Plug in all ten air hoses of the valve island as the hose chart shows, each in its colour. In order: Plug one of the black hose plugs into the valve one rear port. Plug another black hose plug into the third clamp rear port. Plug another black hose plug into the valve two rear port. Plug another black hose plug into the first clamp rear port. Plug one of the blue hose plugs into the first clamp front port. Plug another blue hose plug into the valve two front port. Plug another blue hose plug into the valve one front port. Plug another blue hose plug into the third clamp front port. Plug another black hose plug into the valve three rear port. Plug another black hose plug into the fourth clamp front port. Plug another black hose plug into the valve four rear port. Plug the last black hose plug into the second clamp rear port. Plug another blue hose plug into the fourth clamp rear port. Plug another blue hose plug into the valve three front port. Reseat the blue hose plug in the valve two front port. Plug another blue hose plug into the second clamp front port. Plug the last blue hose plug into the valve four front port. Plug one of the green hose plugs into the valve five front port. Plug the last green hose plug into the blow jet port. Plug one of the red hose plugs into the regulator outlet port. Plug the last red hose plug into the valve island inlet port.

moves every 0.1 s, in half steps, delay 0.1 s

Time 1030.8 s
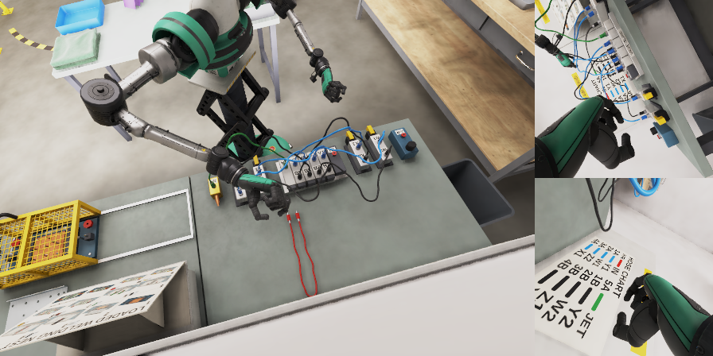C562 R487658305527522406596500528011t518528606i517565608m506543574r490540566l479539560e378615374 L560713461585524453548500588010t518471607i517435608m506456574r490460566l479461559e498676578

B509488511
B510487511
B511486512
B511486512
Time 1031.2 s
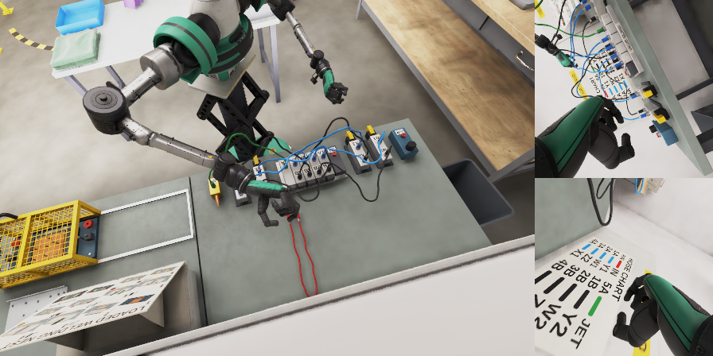C562 R494657301530522407595500531011t518528606i517565608m506543574r490540566l479539560e383615365 L562713458586524456545500589010t518471607i517435608m506456574r490460566l479461559e496676573

B511486512
B510486511
B510487512
B510487511
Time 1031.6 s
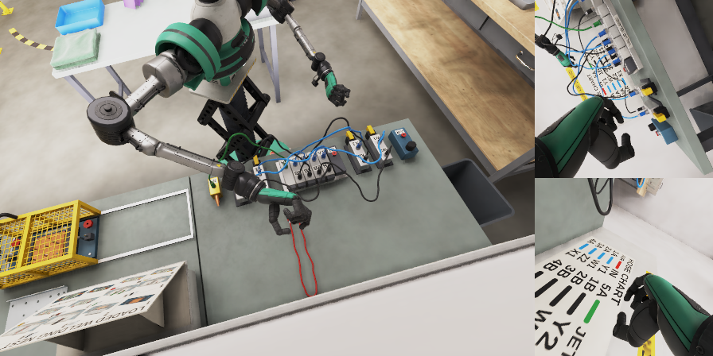C562 R502658296533522408594500534011t518528606i517565608m506543574r490540566l479539560e389615357 L565713455588525459542500591010t518471607i517435608m506456574r490460566l479461559e495676568

B510488511
B509489510
B508490509
B507490507
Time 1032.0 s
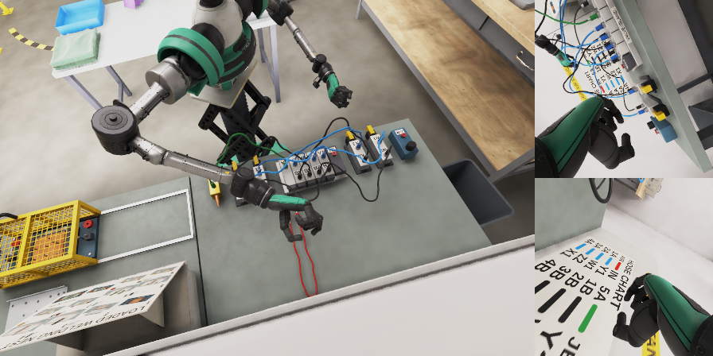C562 R509658292536522409593500537011t518528606i517565608m506543574r490540566l479539560e394615350 L567713453589525461540500592010t518471607i517435608m506456574r490460566l479461559e494676564

B505492507
B504494506
B504495504
B503497502
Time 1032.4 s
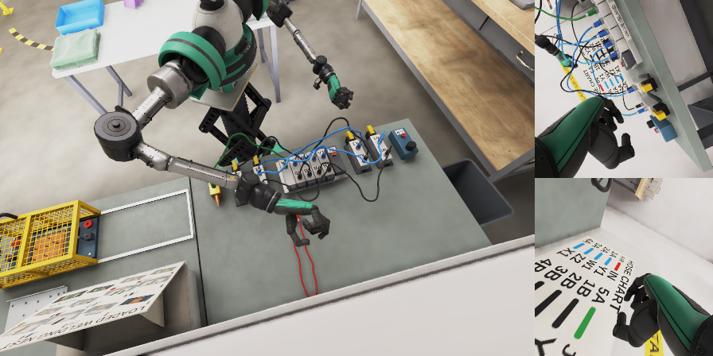C562 R512658290537522410592500538011t518528606i517565608m506543574r490540566l479539560e396615346 L568713452590524463538500592010t518471607i517435608m506456574r490460566l479461559e493676562

hold
hold
hold
hold
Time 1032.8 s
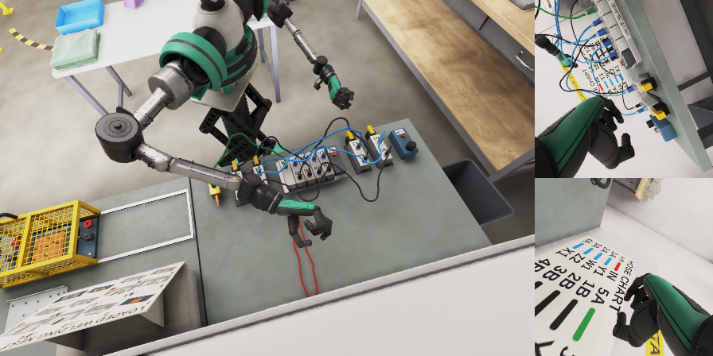C562 R513657290537522410592500538011t518528606i517565608m506543574r490540566l479539560e397615346 L568713452590524463538500592010t518471607i517435608m506456574r490460566l479461559e493676562

hold
hold
R496518501507502503500
R490540502513506505500
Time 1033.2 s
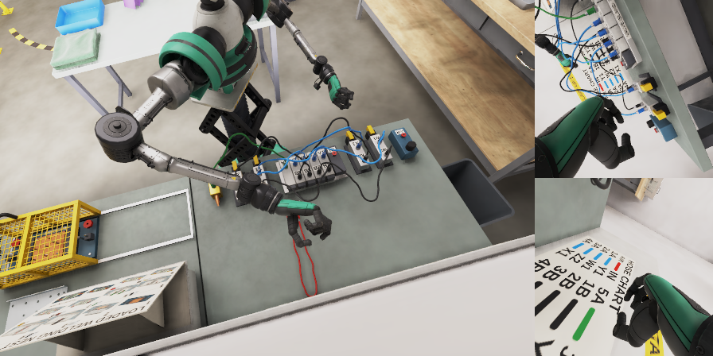C562 R512659290537524410593500538011t518528606i517565608m506543574r490540566l479539560e397615346 L568713452590525463538500592010t518471607i517435608m506456574r490460566l479461559e493676562

R482564503522508507500
R480580502527510508500
R480588502531510510500
R481588501531512510500
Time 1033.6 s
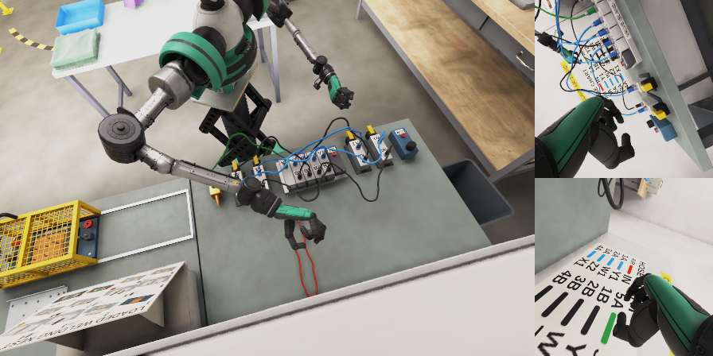C562 R508674290529541414595499532011t518528606i517565608m506543574r490540566l479539560e399616345 L568713452590524463538500592010t518471607i517435608m506456574r490460566l479461559e493676562

R484588501531512510500
R486588500531512510500
R487590502530510508500
R490592502527510508500
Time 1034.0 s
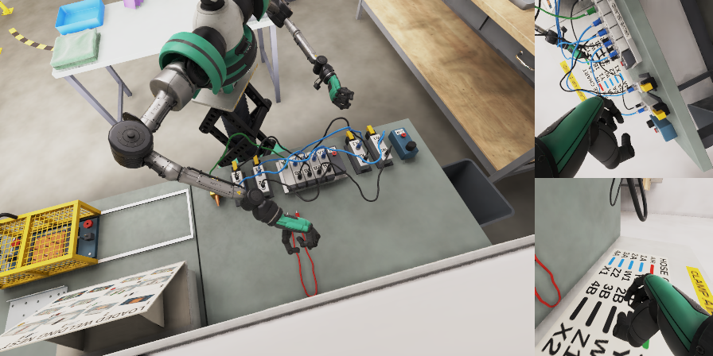C562 R505690290521558421597499525011t518528606i517565608m506543574r490540566l479539560e402619343 L568713452590524463538500592010t518471607i517435608m506456574r490460566l479461559e493676562

R493592500523512506500
R494592499519512504500
R494594499517510503500
R496594501517510503500
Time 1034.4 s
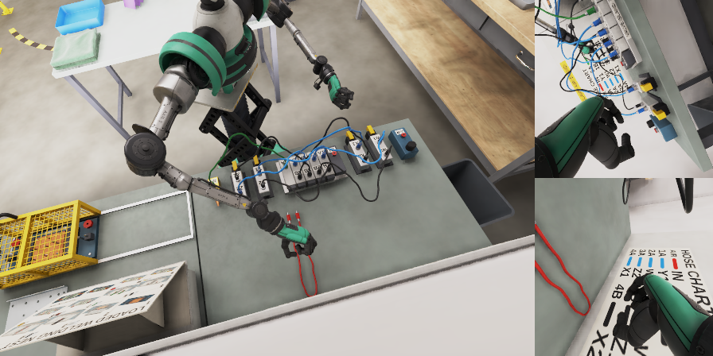C562 R503712291512571431599500516011t518528606i517565608m506543574r490540566l479539560e407632341 L568713452590525463538500592010t518471607i517435608m506456574r490460566l479461559e493676562

R497596499517510503500
R499592498516510501500
R500584500514508503500
R500568500513508501500
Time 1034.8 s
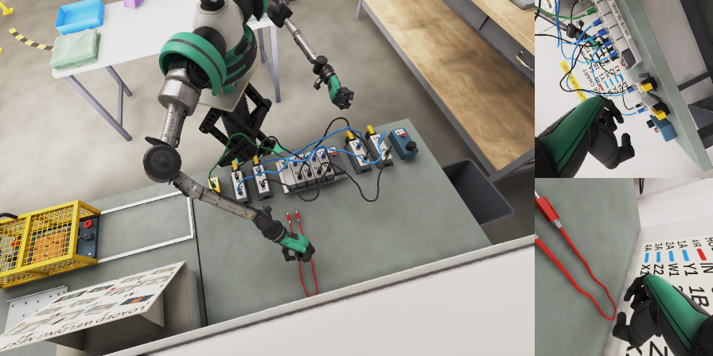C562 R503731291506579439600500510011t518528606i517565608m506543574r490540566l479539560e412645342 L568713452590525463538500592010t518471607i517435608m506456574r490460566l479461559e493676562

R500548500508506502500
R500534500506504501500
R503516501
hold
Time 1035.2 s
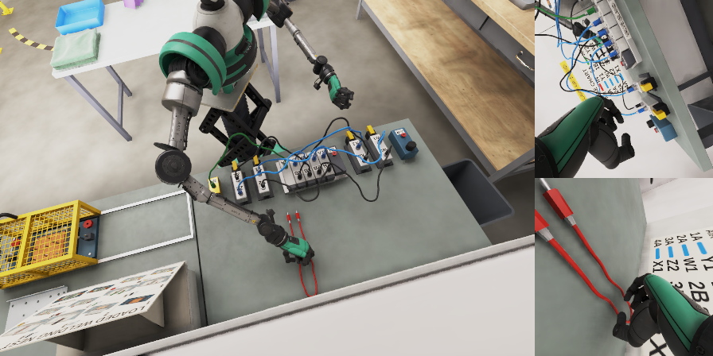C562 R503739291504582443600500507011t518528606i517565608m506543574r490540566l479539560e415650343 L568713452590524463538500592010t518471607i517435608m506456574r490460566l479461559e493676562

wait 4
R499498498
hold
hold
hold
R499502498t500505500i501496500
R499506498t500504499i501496498m500500499l500500499
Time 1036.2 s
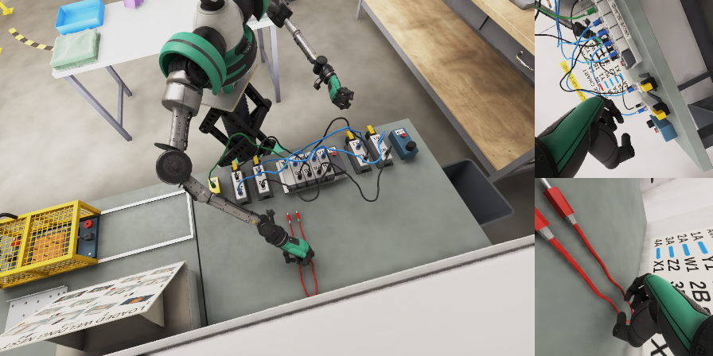C562 R503739291504582443600500507010t518529606i518565608m506543574r490540566l479539560e415650343 L568713452590524463538500592010t518471607i517435608m506456574r490460566l479461559e493676562

R500512500t500503500i500496500m500500501l500501500
R501512502t500502499i500496499m500500499
R499512503t500499501i500499501m500500501l500500501
R500510500t500500499i500498499
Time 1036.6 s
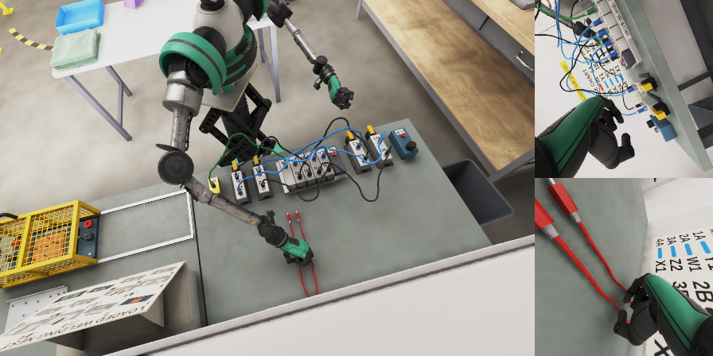C562 R503742291504582443600500507004t518532606i518560607m506543574r490540566l479539560e415651344 L568713452590524463538500592010t518471607i517435608m506456574r490460566l479461559e493676562

R500512500t500500501i500501500
R502510499t500501500
R500510500
R500508500
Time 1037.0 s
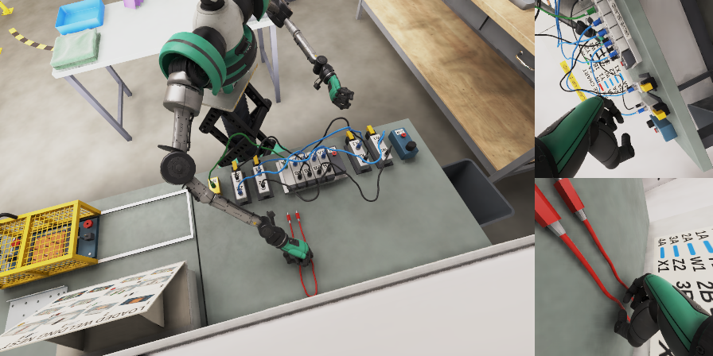C562 R503744291504582443600500507004t518533606i518561607m506543574r490540566l478539560e416653344 L568713452590524463538500592010t518471607i517435608m506456574r490460566l479461559e493676562

R500508500
R500506500
R500506500
hold
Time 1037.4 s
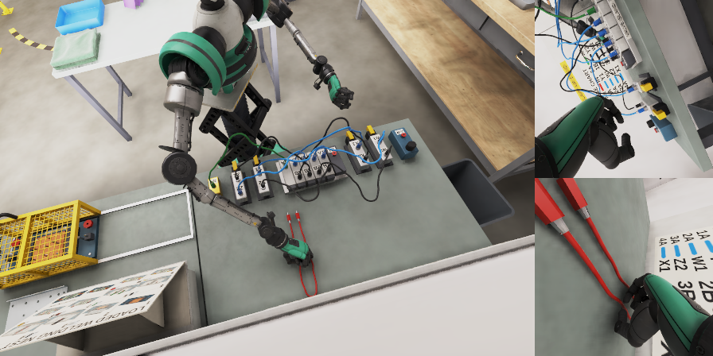C562 R503745291504582442600500507004t517533606i518561607m506543575r490540566l478539560e417654345 L568713452590524463538500592010t518471607i517435608m506456574r490460566l479461559e493676562

R500500500
Rt500500501i499501501
hold
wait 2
Ri500500501
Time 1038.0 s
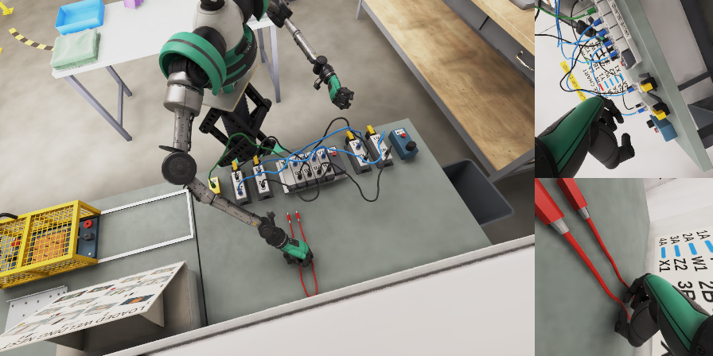C562 R503745291504582443600500507004t517533606i518561608m506543575r490540566l478539560e417654345 L568713452590524463538500592010t518471607i517435608m506456574r490460566l479461559e493676562

Rt500503500i500496501
Rt500504500i500495500
Rt500504500
Ri501495500
Ri500495500
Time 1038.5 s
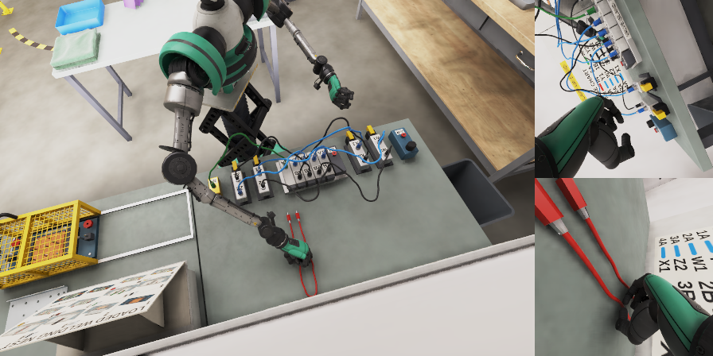C562 R503745291504582443600500507000t517537607i519557608m506543575r490540566l478539560e417654345 L568713452590524463538500592010t518471607i517435608m506456574r490460566l479461559e493676562

Rt500502500
Rt500502500i500495500
Rt500504500i501495499
Rt500505500
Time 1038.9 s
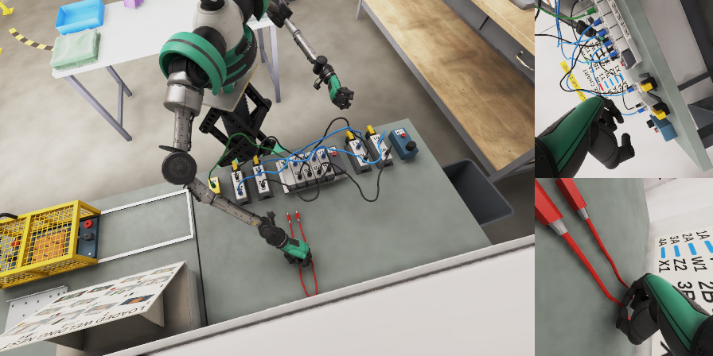C562 R503744291504582443600500507000t517538607i519553609m507543574r490540566l478539560e417654344 L568713452590524463538500592010t518471607i517435608m506456574r490460566l479461559e493676562

Rt500503499i500497499
Rt501506496i501494496m500500499l500500499
Rt502512492i503488492m500500497r500500497l501500497
R499502498t503518488i504483488
Rt503518488i504483488m500500497r500500497
Rm500500497r500500497l501500497
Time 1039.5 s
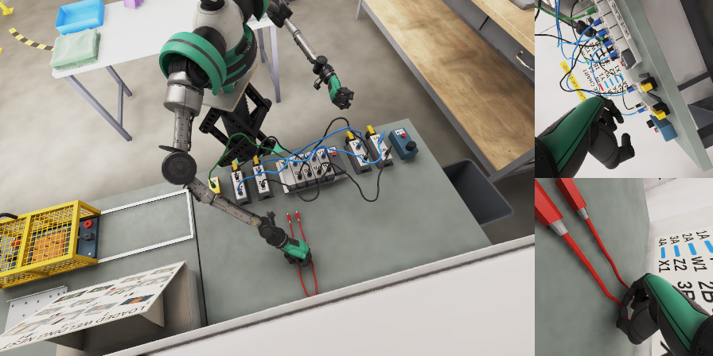C562 R503744291504582443600500507000t517539607i519553608m507543572r490540563l479539557e417654344 L568713452590524463538500592010t518471607i517435608m506456574r490460566l479461559e493676562

Rm500500497
Rm500500497r500500497
Rm500500497r500501497l500500498
R500498500m500500497l500500498
R500494500m500500497r500501497l500501498
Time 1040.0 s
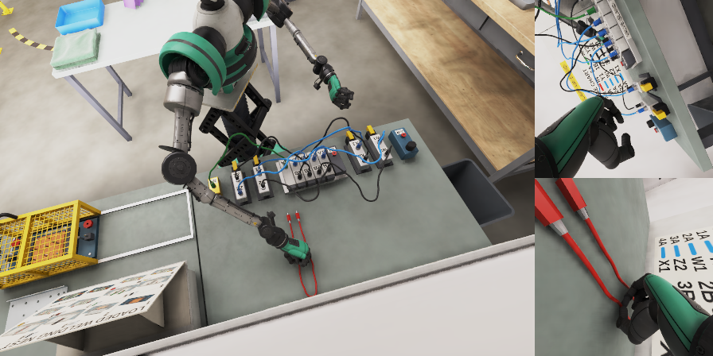C562 R503744291504582443600500507000t517539607i519553608m507543567r490540559l479539554e416654344 L568713452590524463538500592010t518471607i517435608m506456574r490460566l479461559e493676562

R500490500m500500497r500501498l500501498
R500486500t502513492i503487492m500500497r500501498
R500482500t501509495i502491495m500501498l500501499
R500480500r500501499l500501499
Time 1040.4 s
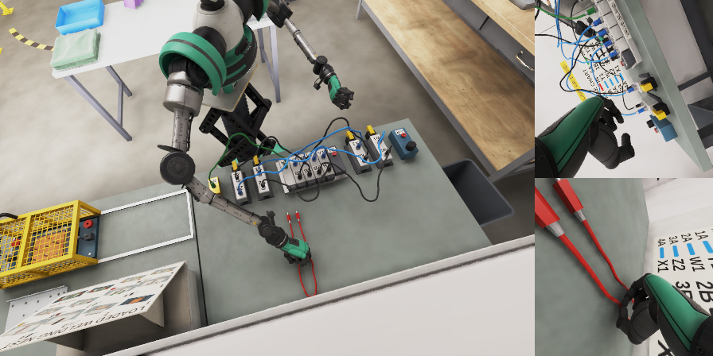C562 R503742291504582443600500507000t517538608i519553609m507544563r490541557l479540552e416652344 L568713452590524463538500592010t518471607i517435608m506456574r490460566l479461559e493676562

R499478498i502491494m500502499
R499480498t501510494r499502499l500501499
R500486500
hold
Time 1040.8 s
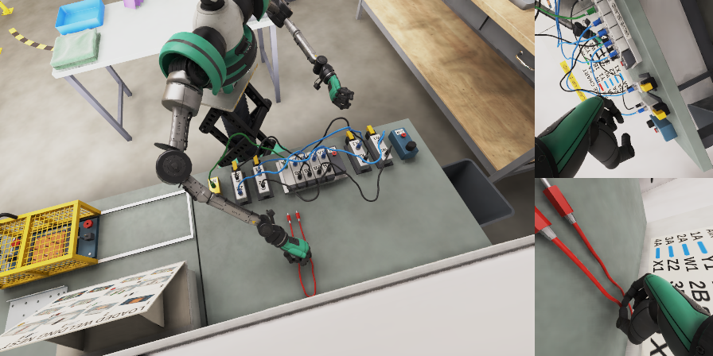C562 R503738291504582442600500507000t517538608i519553609m507546562r490543556l478542551e415649343 L568713452590524463538500592010t518471607i517435608m506456574r490460566l479461559e493676562

R500498500
hold
hold
hold
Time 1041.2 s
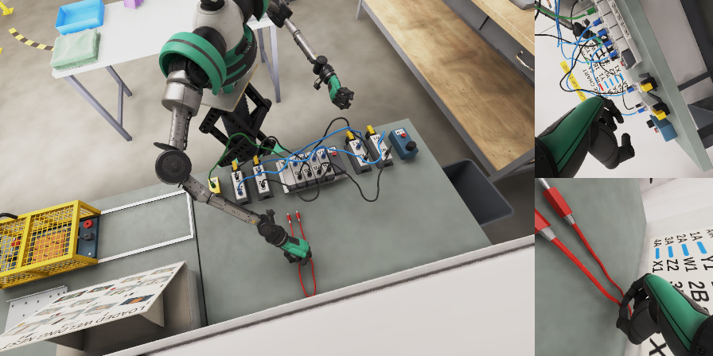C562 R503738291504582443600500507000t517538608i519553609m507546562r490543556l478542551e415649343 L568713452590524463538500592010t518471607i517435608m506456574r490460566l479461559e493676562

R500486500
R500470500
R503452501
R503442501500498500500
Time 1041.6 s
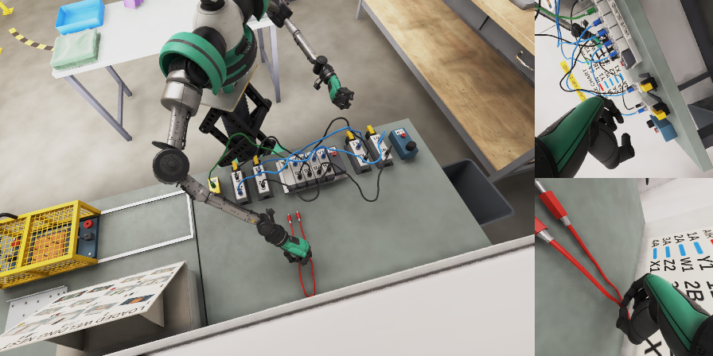C562 R503733291504582442600500507000t517538608i519553609m507546562r490543556l478542551e413645342 L568713452590524463538500592010t518471607i517435608m506456574r490460566l479461559e493676562

R503436501
R503436501
R503436501
R503436501
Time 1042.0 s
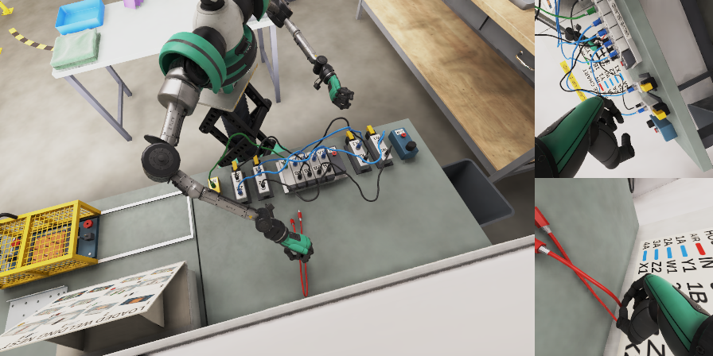C562 R504721291504582442600500508000t517538608i519553609m507546562r490543556l478542551e410637341 L568713452590524463538500592010t518471607i517435608m506456574r490460566l479461559e493676562

R503436501502498499500
R503438501
R503436501
R504436499501498502500
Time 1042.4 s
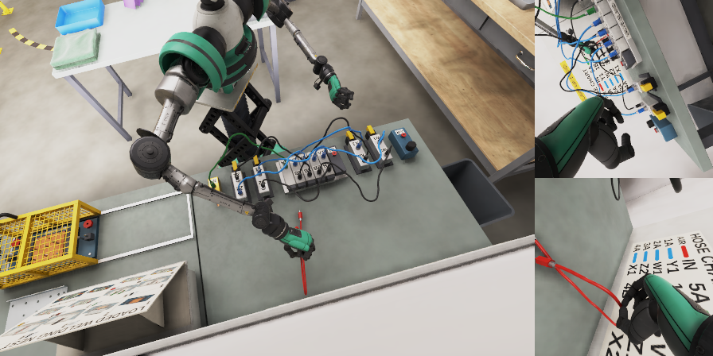C562 R504708291505582443600499508000t517538608i519553609m507546562r490543556l478542551e407631341 L568713452590524463538500592010t518471607i517435608m506456574r490460566l479461559e493676562

R506436501
R504436502
R503434501
R503436501500498500500
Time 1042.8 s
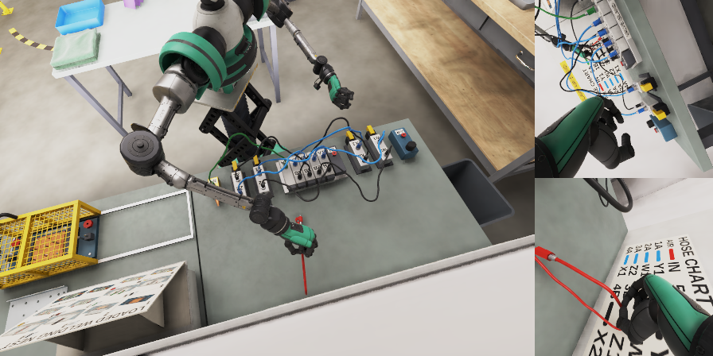C562 R505695291505582443600500509000t517538608i519553609m507546562r490543556l478542551e405626342 L568713452590524463538500592010t518471607i517435608m506456574r490460566l479461559e493676562

R503436501
R503436501500498500500
R504436502499496498500
R504440502
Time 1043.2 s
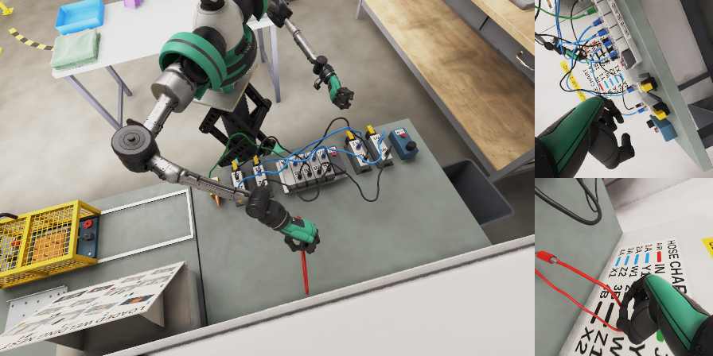C562 R506682291507582443599500512000t517538608i519553609m507546562r490543556l478542551e402622343 L568713452590524463538500592010t518471607i517435608m506456574r490460566l479461559e493676562

R501460502498498501500
hold
hold
hold
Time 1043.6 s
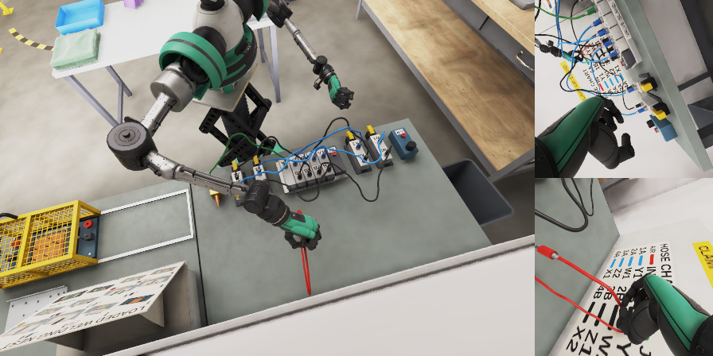C562 R506677291507581442599500512000t517538608i519553609m507546562r490543556l478542551e402621343 L568713452590524463538500592010t518471607i517435608m506456574r490460566l479461559e493676562

hold
R500500500
hold
hold
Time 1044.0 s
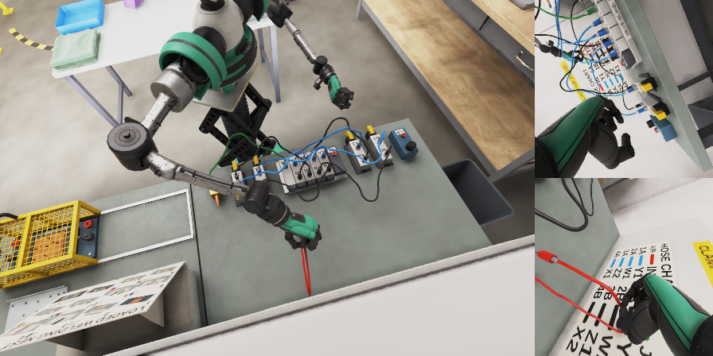C562 R506677291507581442599500512000t517538608i519553609m507546562r490543556l478542551e402621343 L568713452590524463538500592010t518471607i517435608m506456574r490460566l479461559e493676562

hold
hold
hold
hold
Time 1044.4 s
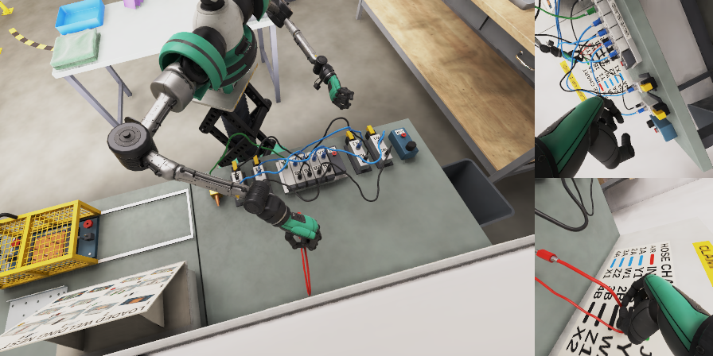C562 R506677291507581442599500512000t517538608i519553609m507546562r490543556l478542551e402621343 L568713452590524463538500592010t518471607i517435608m506456574r490460566l479461559e493676562

hold
hold
hold
hold
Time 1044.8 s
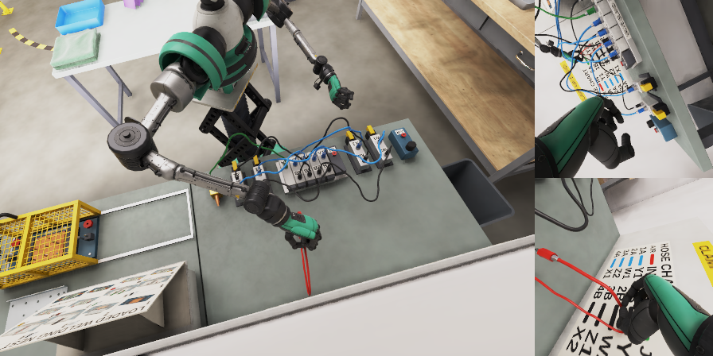C562 R506677291507581442599500512000t517538608i519553609m507546562r490543556l478542551e402621343 L568713452590524463538500592010t518471607i517435608m506456574r490460566l479461559e493676562

hold
hold
hold
R500488500
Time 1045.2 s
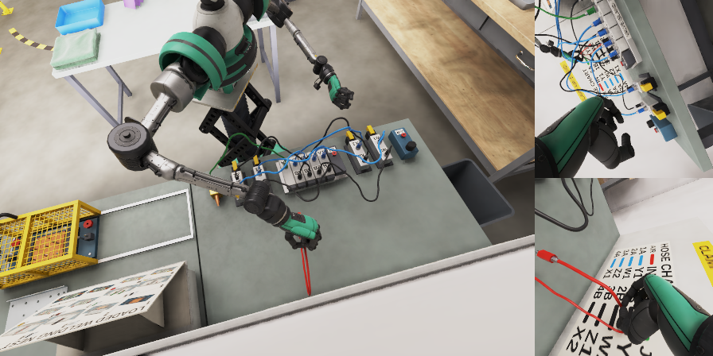C562 R506677291507581442599500512000t517538608i519553609m507546562r490543556l478542551e402621343 L568713452590524463538500592010t518471607i517435608m506456574r490460566l479461559e493676562

R500474500
R500458500
R500450500
R498444501
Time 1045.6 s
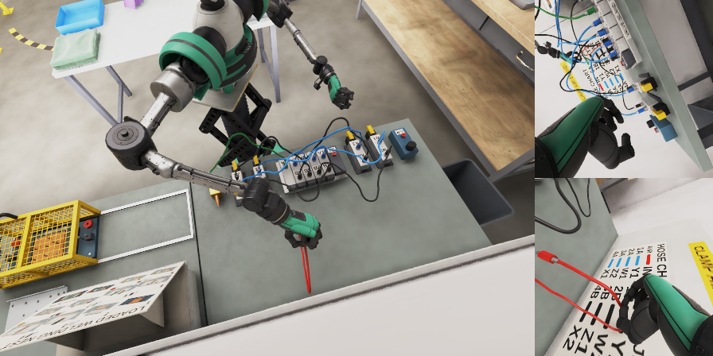C562 R506671291507581442599500512000t517538608i519553609m507546562r490543556l478542551e401620343 L568713452590524463538500592010t518471607i517435608m506456574r490460566l479461559e493676562

R498444501
R498444501
R500442500
R500442500
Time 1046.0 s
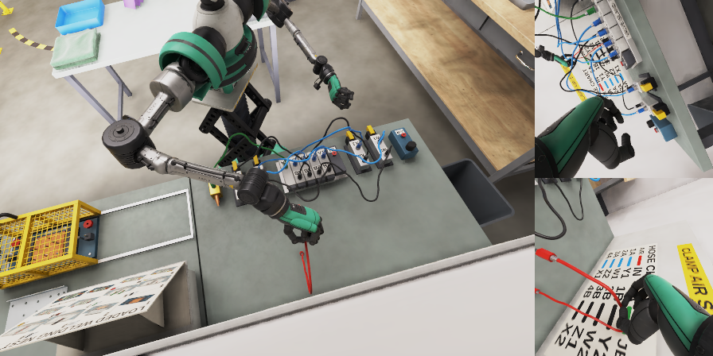C562 R506659291507581442599500512000t517538608i519553609m507546562r490543556l478542551e400619344 L568713452590524463538500592010t518471607i517435608m506456574r490460566l479461559e493676562

R500444500499502498500
R500446500
R500446500497500499500
R502444503498496501500
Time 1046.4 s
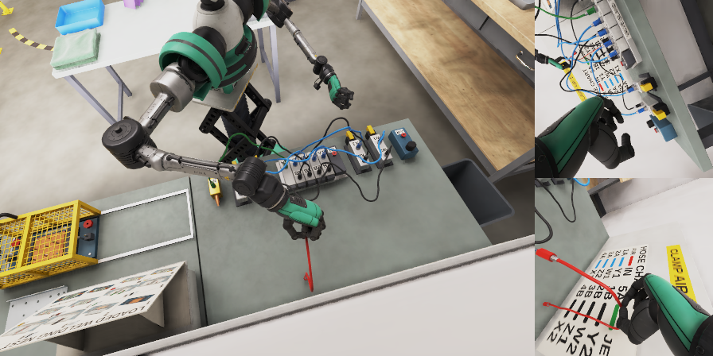C562 R506648291507581441599500512000t517538608i519553609m507546562r490543556l478542551e401619343 L568713452590524463538500592010t518471607i517435608m506456574r490460566l479461559e493676562

R503444505498496501500
R505446507497496499500
R505448507497496499500
R505452507497496499500
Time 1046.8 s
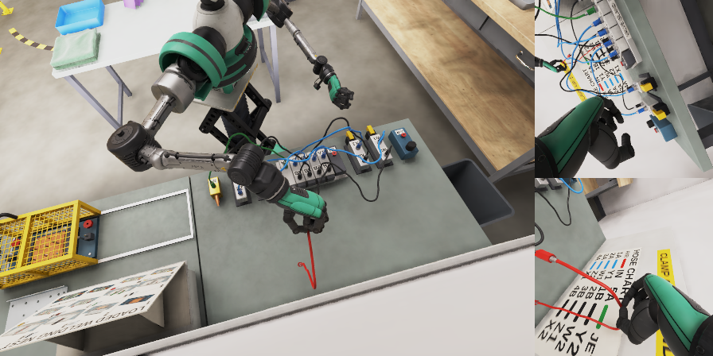C562 R507637292509580440599500515000t517538608i519553609m507546562r490543556l478542551e404622342 L568713452590524463538500592010t518471607i517435608m506456574r490460566l479461559e493676562

R505458507497496499500
R503470505
R502480503
hold
